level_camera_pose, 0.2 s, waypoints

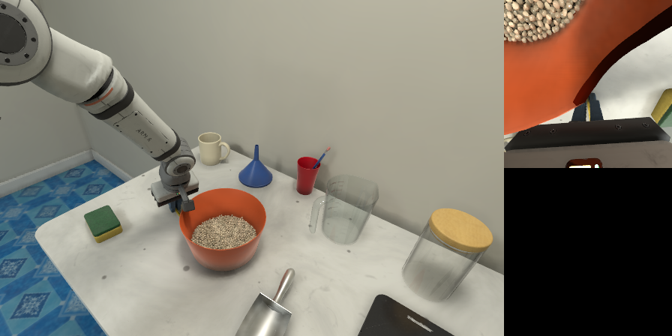R -207 541 580, -20 94 28, -81 0 -59, 6. Camera 556, 1 57 82, 100 -2 0
R448635395480594528419500441006

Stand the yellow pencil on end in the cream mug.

R448635395480594528419500441000
